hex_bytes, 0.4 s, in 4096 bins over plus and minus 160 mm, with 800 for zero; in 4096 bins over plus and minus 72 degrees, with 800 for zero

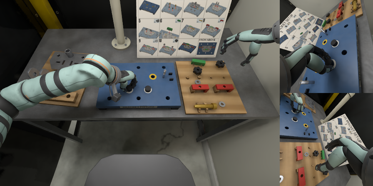R 315 316 324, 0 100 0, -64 1 76, 60, tips 13 3 104, 18 76 105, 3 76 105. L -45 449 285, 0 100 0, -70 0 -71, 19, tips 12 -23 104, 20 -55 105, 5 -55 105. Base. Head 0 50. Camera 509, 0 87 50, 100 0 0

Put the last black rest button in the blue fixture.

8008008008008008004148008008008008008008008008007FA80084A800800800F0B80781E80E7FF7EE80280D7EF80A800800800800800
